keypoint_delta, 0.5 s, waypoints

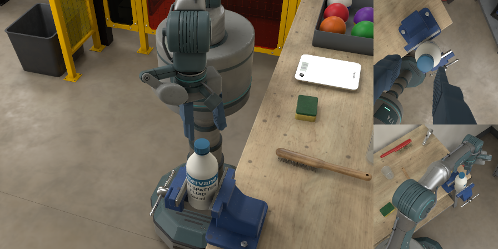R -9 670 711, 0 100 0, -94 0 -34, 56. Camera 980, -2 67 74, 100 3 0

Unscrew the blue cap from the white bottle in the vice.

R500519500
